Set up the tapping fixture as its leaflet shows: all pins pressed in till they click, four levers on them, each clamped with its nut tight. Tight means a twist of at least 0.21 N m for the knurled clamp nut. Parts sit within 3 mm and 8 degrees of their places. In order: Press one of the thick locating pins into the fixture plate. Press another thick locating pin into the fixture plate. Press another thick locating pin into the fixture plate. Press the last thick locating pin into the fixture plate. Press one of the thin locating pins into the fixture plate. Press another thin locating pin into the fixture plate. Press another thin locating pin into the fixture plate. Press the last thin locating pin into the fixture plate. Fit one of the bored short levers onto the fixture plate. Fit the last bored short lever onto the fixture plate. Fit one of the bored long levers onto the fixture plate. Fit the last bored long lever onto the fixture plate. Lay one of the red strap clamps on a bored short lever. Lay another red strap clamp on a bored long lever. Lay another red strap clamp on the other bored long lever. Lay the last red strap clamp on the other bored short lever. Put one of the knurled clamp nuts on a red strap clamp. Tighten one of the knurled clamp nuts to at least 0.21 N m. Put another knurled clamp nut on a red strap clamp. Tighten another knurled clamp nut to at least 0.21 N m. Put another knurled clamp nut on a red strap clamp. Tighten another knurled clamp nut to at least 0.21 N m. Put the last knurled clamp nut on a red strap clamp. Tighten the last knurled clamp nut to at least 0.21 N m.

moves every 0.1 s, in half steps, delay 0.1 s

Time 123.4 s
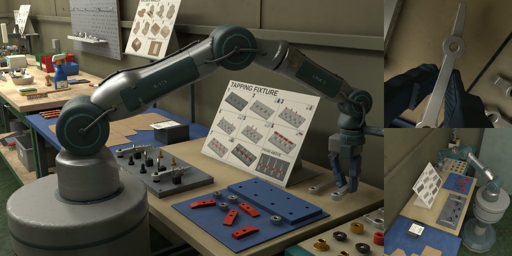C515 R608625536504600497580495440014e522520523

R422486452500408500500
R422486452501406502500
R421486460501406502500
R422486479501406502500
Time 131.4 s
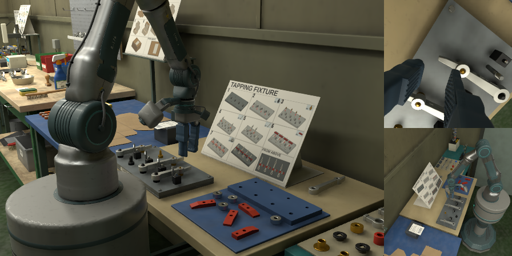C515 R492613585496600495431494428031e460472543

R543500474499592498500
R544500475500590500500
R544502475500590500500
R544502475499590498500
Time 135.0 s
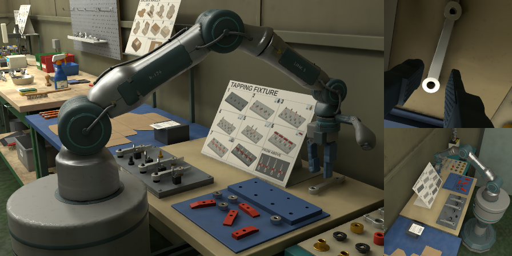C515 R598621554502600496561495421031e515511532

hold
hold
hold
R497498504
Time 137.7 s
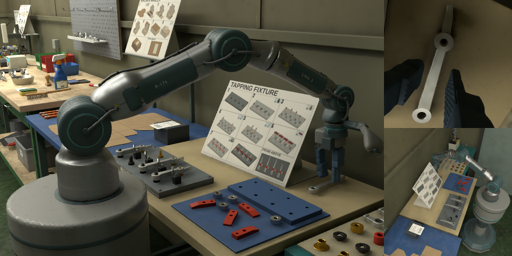C515 R605628559503600496561495421031e520522535

R496522500
R496510500
R496504500
R497500499
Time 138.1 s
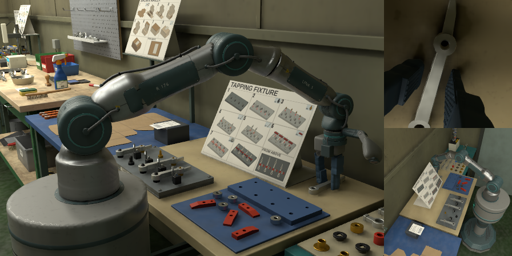C515 R605632559503600496561495421031e521525535

hold
R497500499500500500468
hold
hold
hold
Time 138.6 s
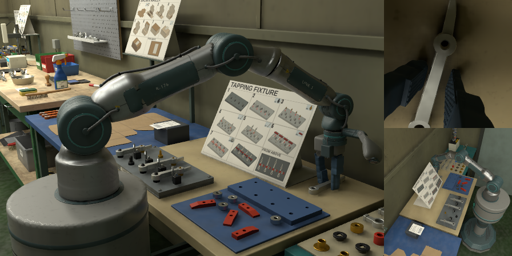C515 R605632559503600496561495421018e521525535

hold
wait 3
R498484501
R495468498
R482456491
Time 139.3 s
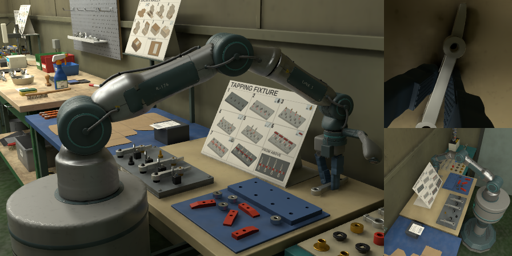C515 R605632559503600496561495421014e521525535

R462458479
R438466462
R417476448
R405482441
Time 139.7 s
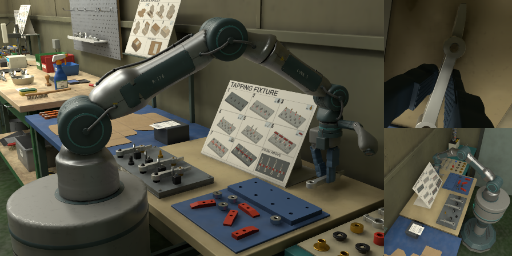C515 R599625555504600496561495421014e516513532

R402484440
R401484438
R401484438
R406484445
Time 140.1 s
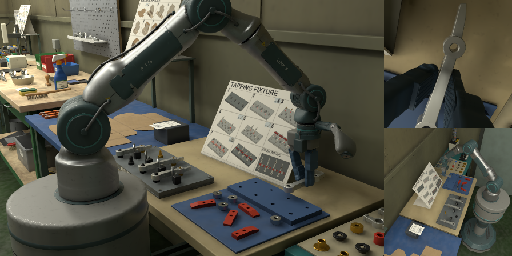C515 R579622542504600496561495421014e505496526

R413484453
R416486476
R416486498499494503500
R422486527499472503500
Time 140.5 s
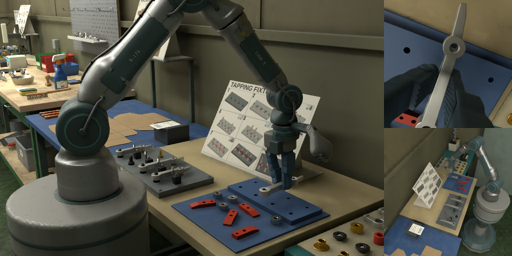C515 R561619533504600497561495421014e495484521

R431486545498446501500
R441488548500426500500
R449490544501416502500
R451490541501412502500
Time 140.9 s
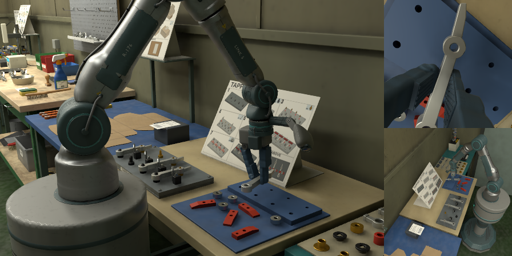C515 R546617540505600497584494446014e486478524

R451490541503410501500
R449490542503408501500
R451490541503408501500
R451490541500408500500
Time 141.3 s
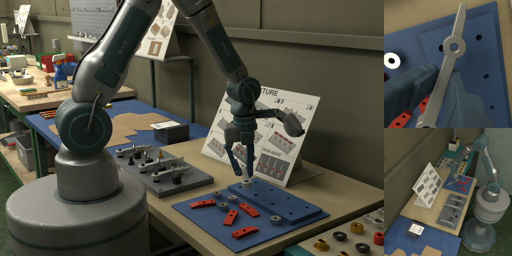C515 R537616549505600500599495509014e480475526

R451490541501408502500
R451490541503408501500
R451490541503410501500
R451490541503410501500
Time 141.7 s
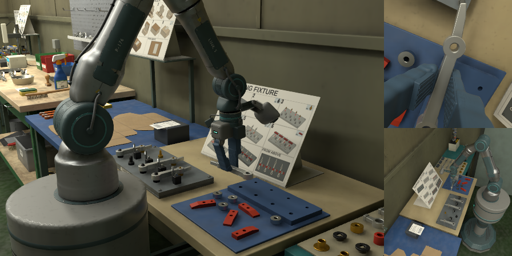C515 R527615557504600503572495570014e474473529

R451490541501408502500
R451490541501408502500
R451490541501408502500
R451492541501410502500
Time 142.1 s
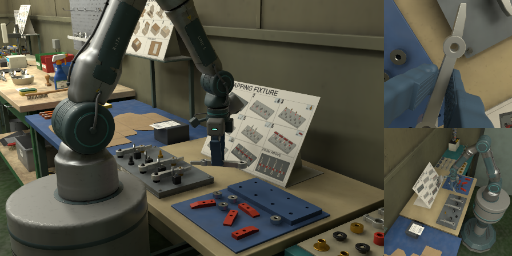C515 R516613567501600505505495600014e468471532

R453492540501410502500
R453494540501408502500
R453496540501408502500
R451496541501408502500
